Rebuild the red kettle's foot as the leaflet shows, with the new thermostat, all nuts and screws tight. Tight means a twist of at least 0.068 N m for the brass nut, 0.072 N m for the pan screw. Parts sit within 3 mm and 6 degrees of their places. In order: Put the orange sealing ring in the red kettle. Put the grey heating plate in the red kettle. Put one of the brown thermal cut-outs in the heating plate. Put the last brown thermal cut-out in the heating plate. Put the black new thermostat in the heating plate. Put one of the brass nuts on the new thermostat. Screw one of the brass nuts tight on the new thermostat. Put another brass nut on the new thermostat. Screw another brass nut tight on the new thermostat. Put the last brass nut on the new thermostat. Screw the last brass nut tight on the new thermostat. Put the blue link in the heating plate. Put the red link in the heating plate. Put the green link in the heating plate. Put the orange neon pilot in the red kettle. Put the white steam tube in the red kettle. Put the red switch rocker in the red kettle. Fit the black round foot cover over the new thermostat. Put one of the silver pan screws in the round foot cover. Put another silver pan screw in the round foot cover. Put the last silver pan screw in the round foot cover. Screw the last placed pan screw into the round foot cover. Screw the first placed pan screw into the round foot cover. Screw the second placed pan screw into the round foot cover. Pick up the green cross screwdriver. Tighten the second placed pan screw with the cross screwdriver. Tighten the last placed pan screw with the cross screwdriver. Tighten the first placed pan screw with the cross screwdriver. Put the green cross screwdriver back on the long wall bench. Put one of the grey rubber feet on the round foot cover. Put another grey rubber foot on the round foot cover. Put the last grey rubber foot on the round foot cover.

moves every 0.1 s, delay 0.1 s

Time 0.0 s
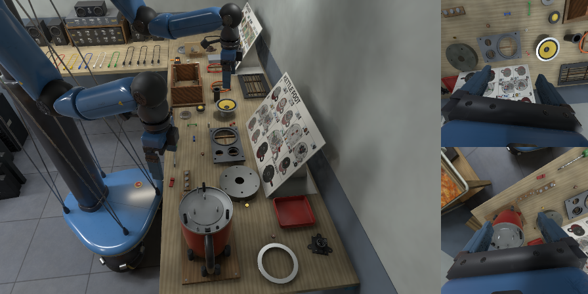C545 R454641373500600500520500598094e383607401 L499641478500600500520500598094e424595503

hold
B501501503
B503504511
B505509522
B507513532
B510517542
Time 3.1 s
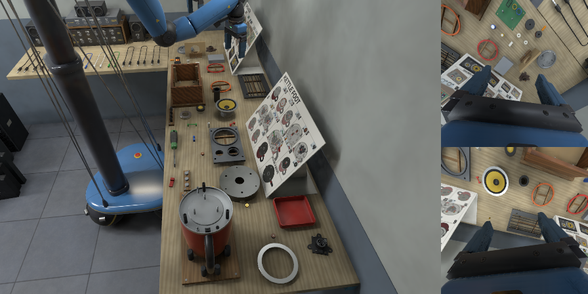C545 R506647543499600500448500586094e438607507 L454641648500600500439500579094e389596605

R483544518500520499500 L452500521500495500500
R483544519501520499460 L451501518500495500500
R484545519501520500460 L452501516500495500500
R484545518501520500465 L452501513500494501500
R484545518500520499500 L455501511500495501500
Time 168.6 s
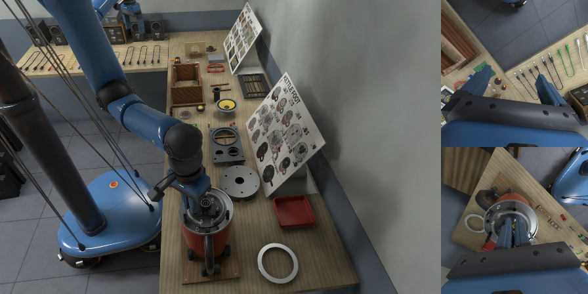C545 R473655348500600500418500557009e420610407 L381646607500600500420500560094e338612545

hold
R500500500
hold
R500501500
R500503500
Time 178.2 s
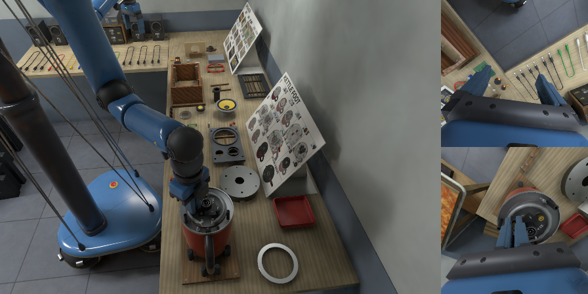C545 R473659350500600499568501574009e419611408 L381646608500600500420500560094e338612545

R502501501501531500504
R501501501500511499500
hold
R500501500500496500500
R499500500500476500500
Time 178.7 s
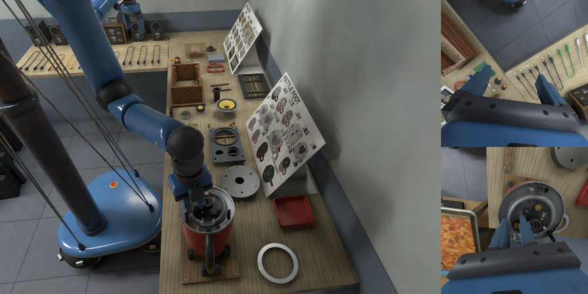C545 R473659351500600500590500543017e419611409 L381646608500600500420500560094e338612545

R496499501500455500500
R496499499500447500500
R499499496500446500500
R501498495500445500500
R502496496500445501500
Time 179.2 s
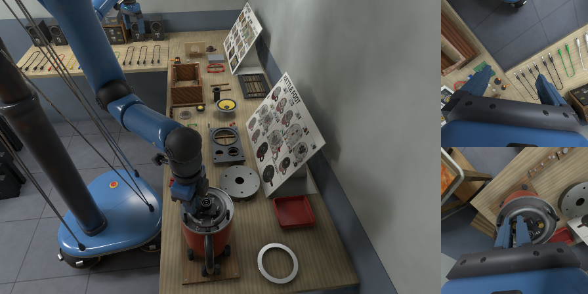C545 R472659350500600500525500597013e418611409 L381646608500600500420500560094e338612545

R502497496500446501500
R501499497500446500500
R501502497500446500500
R501503497500449500500
R501502498500468500500
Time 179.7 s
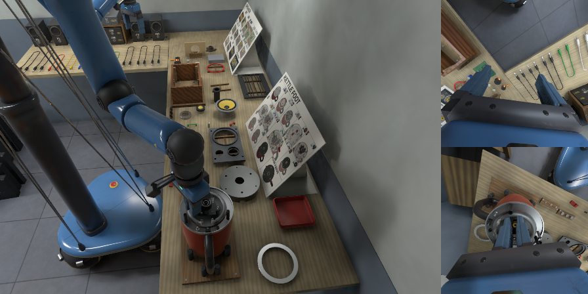C545 R473659348500600500429500571013e420610407 L381646608500600500420500560094e338612545

R500501499
hold
hold
hold
R500499501500500499487
hold
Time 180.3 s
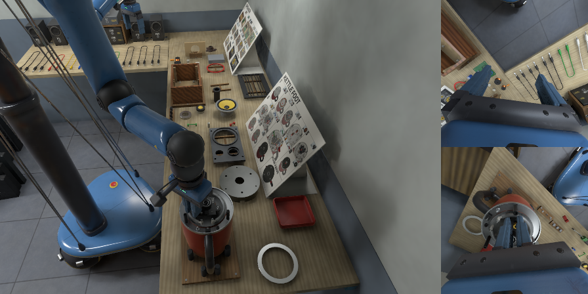C545 R473659348500600500418500557013e420610407 L381646608500600500420500560094e338612545

hold
hold
hold
hold
R500500500499504500500
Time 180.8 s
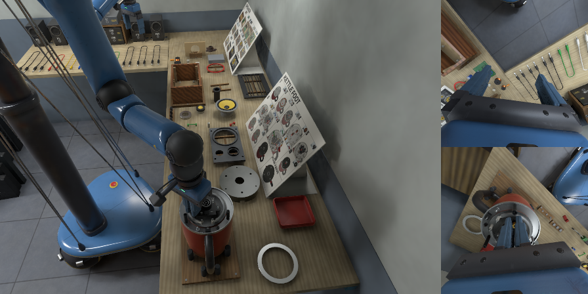C545 R473659348500600500418500557009e420610407 L381646608500600500420500560094e338612545

R499500500500523500500
R499500501500543500500
R499500502500553500500
R499500503500554500500
R500500503500554500500
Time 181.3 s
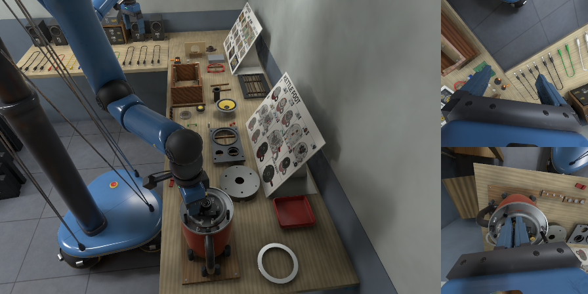C545 R473659349500600500470500595009e419610408 L381646608500600500420500560094e338612545

R500500504500554500500
R501500504500555500500
R502500503501555499500
R502500502501554499500
R502500502500550499514
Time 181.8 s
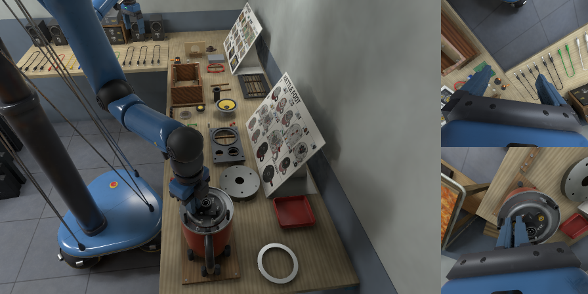C545 R473659351500600500567500574009e419611409 L381646608500600500420500560094e338612545

R502500501500532500504
hold
hold
hold
hold
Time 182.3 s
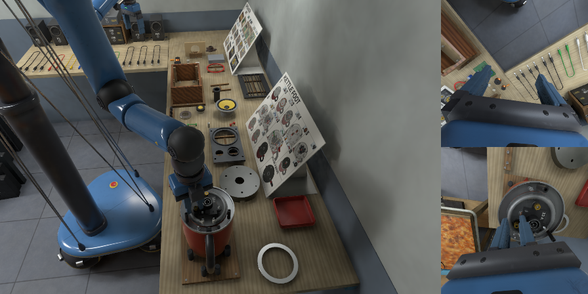C545 R473659351500600500590500543023e419611409 L381646608500600500420500560094e338612545

hold
hold
R499500500500496500500
R497500501500477500500
R495500501500456500500
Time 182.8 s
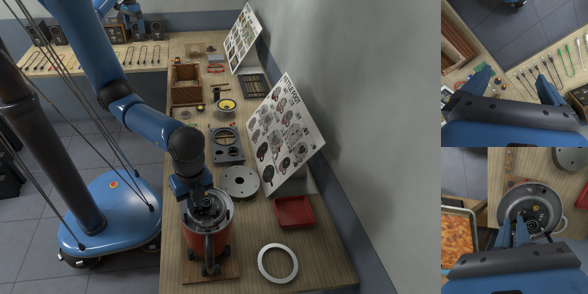C545 R473659351500600500587500550013e419611409 L381646608500600500420500560094e338612545

R496499498500447500500
R499499496500446500500
R502498495500446500500
R503496496500446500500
R502497497500445500500
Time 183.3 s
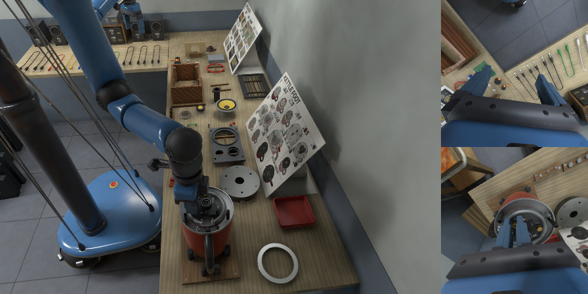C545 R473659350500600500504500600013e419611408 L381646608500600500420500560094e338612545

R500499497500445500500
R500502497500446500500
R501503497499450500500
R501502498499469500500
R501501500500489500500
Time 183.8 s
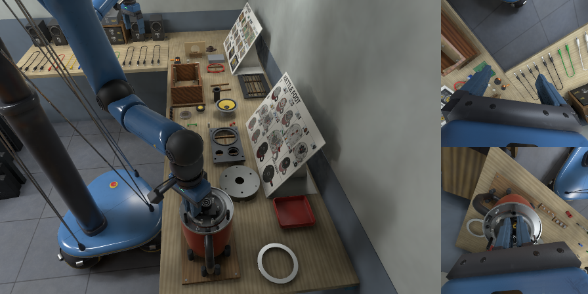C545 R473659348500600500420500560013e420610407 L381646608500600500420500560094e338612545

hold
hold
hold
R499499500500500500487
hold
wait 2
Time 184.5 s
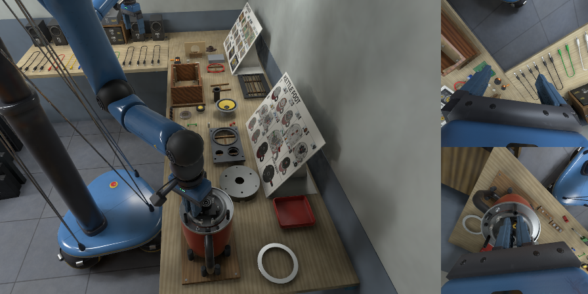C545 R473659348500600500417500556011e420610407 L381646608500600500420500560094e338612545

R501500500500504500500
R500500501500524500500
R499500502500544500500
R499500502500553500500
R499500503500554500500
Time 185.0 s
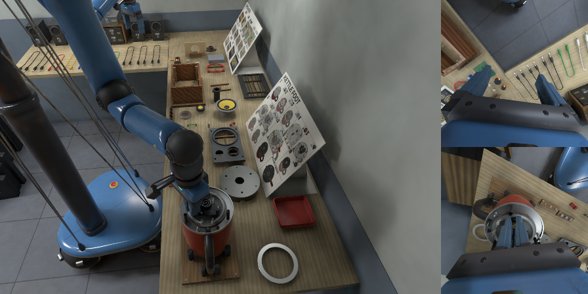C545 R473659349500600500442500582009e419610407 L381646608500600500420500560094e338612545

R500500503500554500500
R500500504500554500500
R501500504500554499500
R502500503500555499500
R503500502500555500500
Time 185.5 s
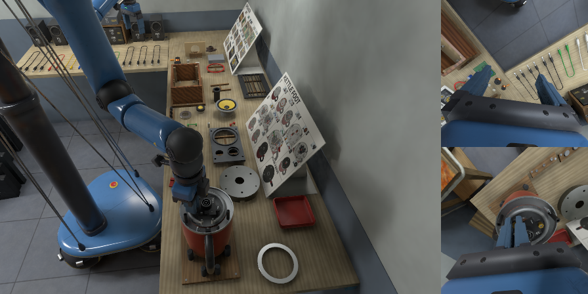C545 R473659350500600500541500591009e419611409 L381646608500600500420500560094e338612545

R503500502500551500515
R502500501500531499504
hold
hold
R500500500500500500500
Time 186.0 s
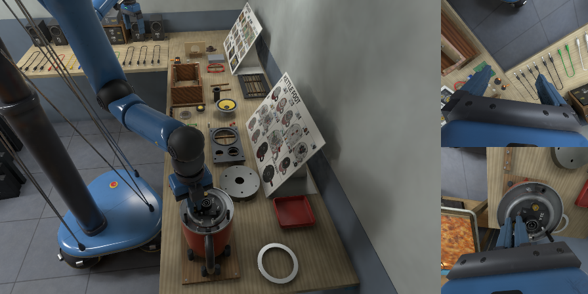C545 R474659351500600499590500543009e419611409 L381646608500600500420500560094e338612545

hold
R500500500500496500500
R497500501500477500500
R495500501500456500500
R497500498500447500500
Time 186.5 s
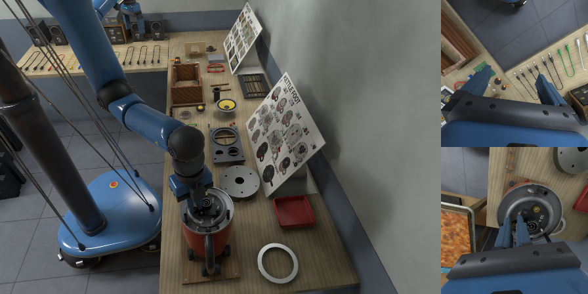C545 R473660351500600499583500556013e419611409 L381646608500600500420500560094e338612545

R499499496500446500500
R501497495500445501500
R503496496500446501500
R502497497500446500500
R500500498500445500500
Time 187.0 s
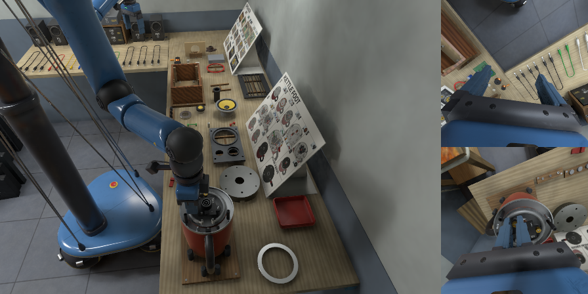C545 R473658349500600500494500600013e419610408 L381646608500600500420500560094e338612545

R500502497500446500500
R501503497500450500500
R501502499500469500500
R500501500500489500500
R500500500
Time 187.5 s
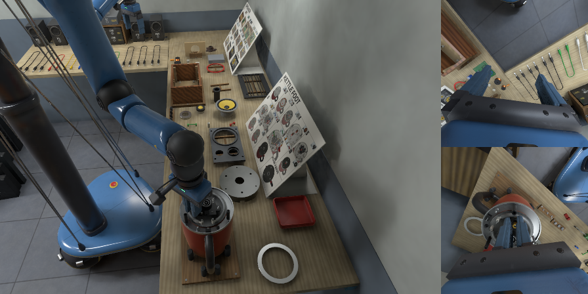C545 R473659348500600500418500558013e420610407 L381646608500600500420500560094e338612545

hold
R500499500499500500487
hold
hold
hold
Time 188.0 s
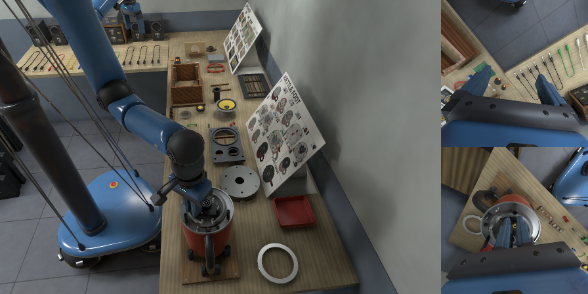C545 R473659348500600499417500556013e420610407 L381646608500600500420500560094e338612545

hold
hold
R500500499500504500500
R499500500500524500500
R499500501500544499500
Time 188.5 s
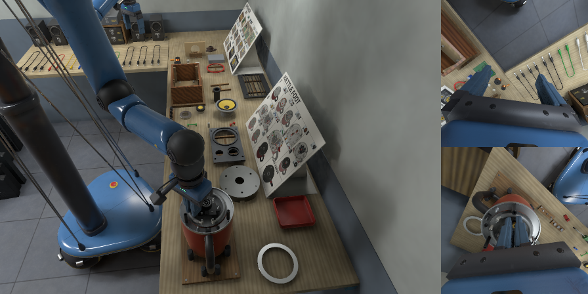C545 R473659348500600500422500563009e420610407 L381646608500600500420500560094e338612545

R499500502500552499500
R499500502500554500500
R500500503500554500500
R500500503500554500500
R501500503500555499500
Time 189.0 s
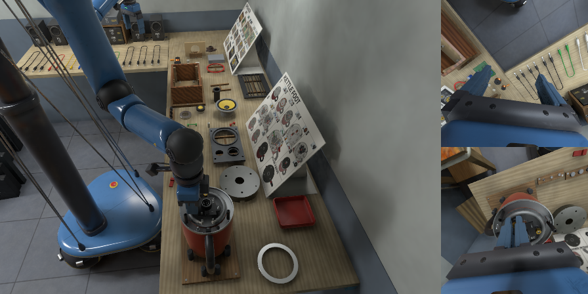C545 R473659350500600499511501599009e419610408 L381646608500600500420500560094e338612545

R501500503500555499500
R502500503500554500500
R502500502501551500515
R502500501501531499504
R501500501500510500500
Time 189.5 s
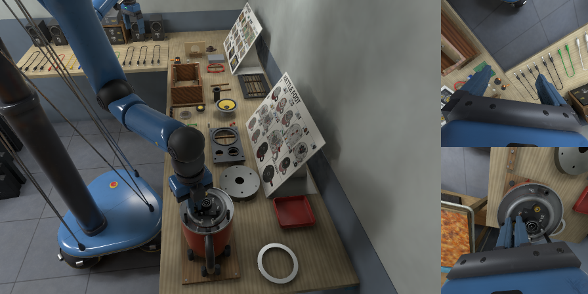C545 R474659351500600500589500546009e419611409 L381646608500600500420500560094e338612545

hold
hold
hold
R500500500500496499500
R497500500500477499500
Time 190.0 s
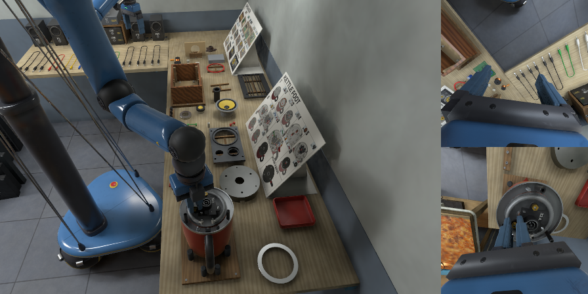C545 R474660351500600500590500544013e419611409 L381646608500600500420500560094e338612545

R495500501500456500500
R496499498500447501500
R499499496500446501500
R502497495500446500500
R503496496500445500500
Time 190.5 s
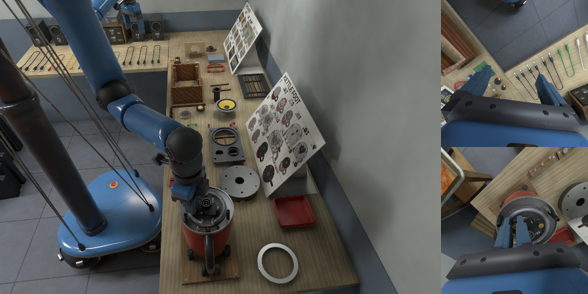C545 R473659350500600500525500597013e419611409 L381646608500600500420500560094e338612545

R502497497500445500500
R500499498500446500500
R500502497500446500500
R501504497499449500500
R501503498499469500500
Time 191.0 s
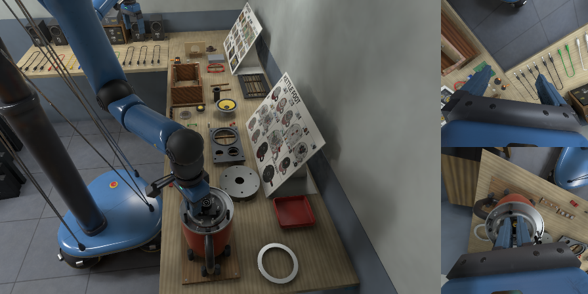C545 R473659349500600500429500571013e420610407 L381646608500600500420500560094e338612545

R500501499500489500500
hold
hold
R500500500500501500487
hold
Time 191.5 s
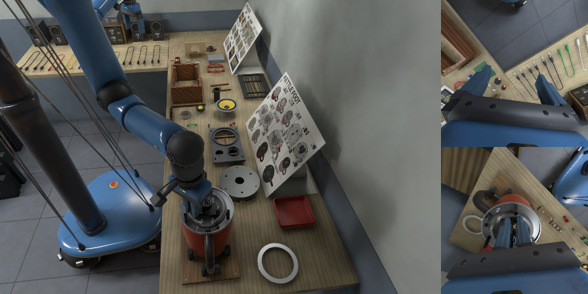C545 R473660348500600500417500556013e420610407 L381646608500600500420500560094e338612545

hold
R500499500
hold
hold
R500499500500504500500
R500499501500523500500
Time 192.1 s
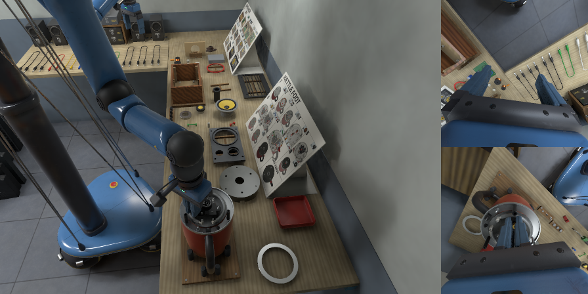C545 R473660348500600500418500557009e420610407 L381646607500600500420500560094e338612545

R499499502500544500500
R499499503500553500500
R499499503500554499500
R500500503500554499500
R500500503500554500500
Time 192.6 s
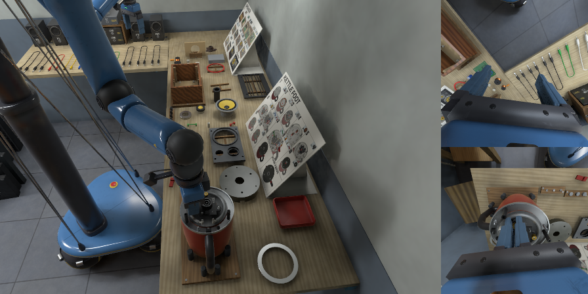C545 R473660349500600500480500598009e419610408 L381646608500600500420500560094e338612545

R501500503500554500500
R501500503500555500500
R502499502500555500500
R503499502500551499514
R502499501500531499504
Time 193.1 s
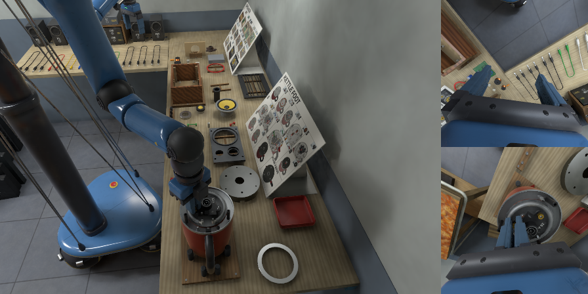C545 R473660351500600499575501566009e419611409 L381646608500600500420500560094e338612545

R501499500500510500500
hold
hold
hold
R499501501500496500500
